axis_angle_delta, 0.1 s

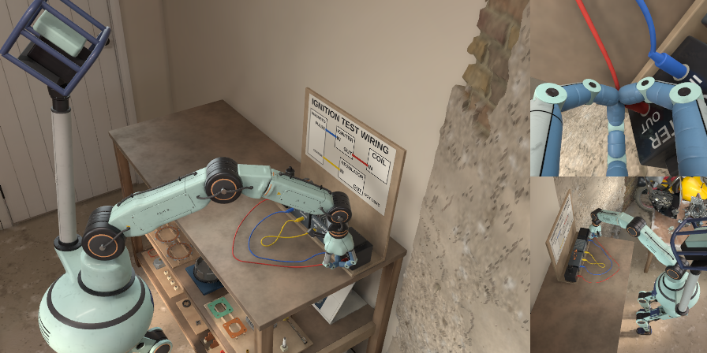R 588 -320 37, 13 0 -99, 99 0 13, 2, tips 0 -8 132, 9 4 133, -9 2 132. Base. Camera -294 -1181 1258, 46 67 -59, 83 -56 1

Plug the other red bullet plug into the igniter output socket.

position: -0.1 0.0 0.0; rotation: 0.24 0.10 -0.97 0.1; gripper: 0.0; thumb: 0.0 0.5 -0.2; index: -0.6 -0.2 -0.4; middle: 0.5 0.0 -0.3
base: 0.0 0.0 0.0
